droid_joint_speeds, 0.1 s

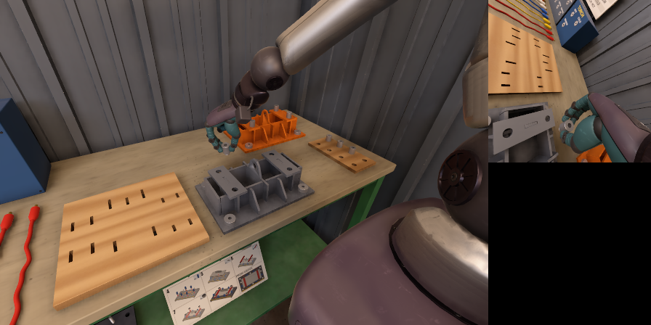R joints 46 44 59 117 -91 15 29, 528 60 137, 15 -17 -97, 72 69 -1, 13, tips 15 29 124, 24 57 126, 6 58 125, -10 43 56, -22 42 51. Torso joints 770. Base. Camera 60 273 434, 71 -42 -56, -50 -87 1

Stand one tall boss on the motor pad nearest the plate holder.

[-0.18, 0.35, -0.01, -0.06, -0.76, 0.25, 0.64, 1.00, 0.000, 0.000, 0.000, 0.000, 0.000, 0.000, 0.000, 0.000, 0.000, 0.000, 0.000, 0.000, 0.000, 0.000, 0.000, 0.001, 0.000, 0.000, 0.00]
